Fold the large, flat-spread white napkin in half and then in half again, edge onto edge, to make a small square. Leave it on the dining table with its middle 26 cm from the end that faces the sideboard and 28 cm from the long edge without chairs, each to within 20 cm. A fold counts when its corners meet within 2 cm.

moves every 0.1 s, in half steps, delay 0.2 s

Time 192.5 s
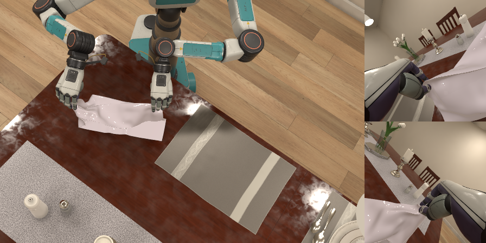C565 R449832409492593465479464409000t515542624i521553620m504550624r487547620l472550606e416835508 L519844417500596471502529596000t516456622i520439622m504447624r488449620l472447607e602813468

R483424472482490503500 L501438457481500501500
R484424470482490503500 L502440454481500501500
R484426465481490501500 L504442449479500502500
R485430461481490501500 L503442445479500502500
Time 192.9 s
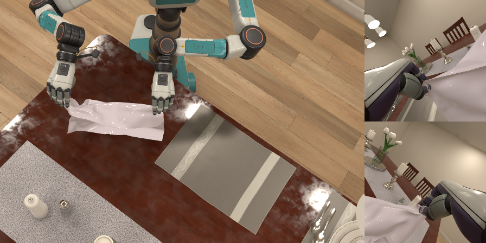C565 R445813401493587452489451414000t515542624i521553620m504550624r487547620l472550606e415829506 L520828406499590457502543590000t516456622i520439622m504447624r488449620l472447607e602806467

R487434460479490502500 L502444444478500500500e492474497
R489440459479492502500 L502452444480500499500e490476497
R489448461481494501500 L501458448481500501500e489486498
R492458469483496500500 L501466459484500502500e491492499
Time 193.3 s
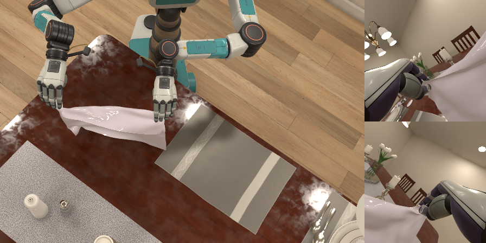C565 R442797392497579439496439421000t515542624i521553620m504550624r487547620l472550606e415824500 L521815393500582443502557582000t516456622i520439622m504447624r488449620l472447607e600801466

R495468476487496501500 L502474467487500501500
R495478482491498499500 L501482476492500501500
R496486489494498500500 L501490485494500500500
R499492496 L500494494
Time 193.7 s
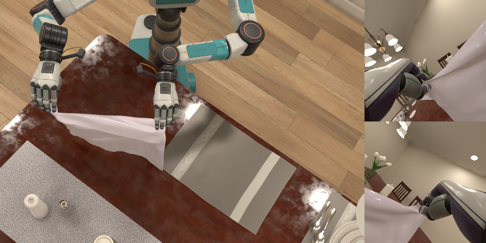C565 R440789385499572431499431428000t515542624i521553620m504550624r487547620l472550606e418823495 L521808383499576435501565576000t516456622i520439622m504447624r488449620l472447607e598799466

hold
hold
hold
hold
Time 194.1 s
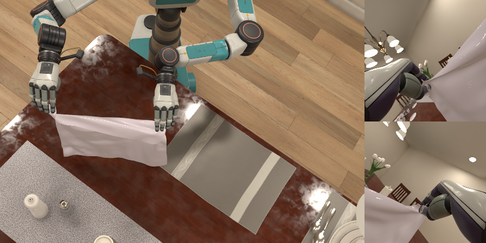C565 R440787384499571429499429429000t515542624i521553620m504550624r487547620l472550606e419823494 L521807382499574433501567574000t516456622i520439622m504447624r488449620l472447607e597799466

hold
hold
hold
hold
